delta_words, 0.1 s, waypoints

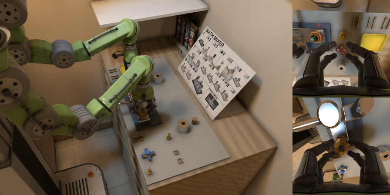R -16 797 691, -1 100 -1, 99 1 11, 34, tips 18 -24 147, 18 26 146, -18 25 147, -18 -25 146. L -78 771 925, 0 100 0, -33 0 94, 23, tips 19 19 147, 18 -20 147, -18 -20 147, -18 20 147. Base. Camera 896, 0 72 69, 100 0 0

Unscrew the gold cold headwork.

R left 1 down 5 away 1 cw 9 close 12t500505500i500492500m500492500r500508500 L right 0 open 1t500500500i500500500m500500500r500500500 B500501500
